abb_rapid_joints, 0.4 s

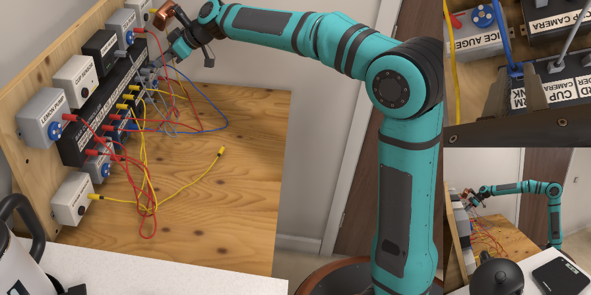R joints 62 9 94 47 45 -65, 543 -666 154, 73 -28 -63, 36 93 0, 16. Camera 555 428 738, -13 -75 -65, -98 18 -1
MoveAbsJ [62.1,8.8,93.6,46.5,45.0,-65.4], vmax, fine, tool0;
g_MoveTo 16.0;

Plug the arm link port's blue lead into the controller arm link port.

MoveAbsJ [61.9,9.0,93.6,48.5,44.0,-66.9], vmax, fine, tool0;
g_MoveTo 0.4;
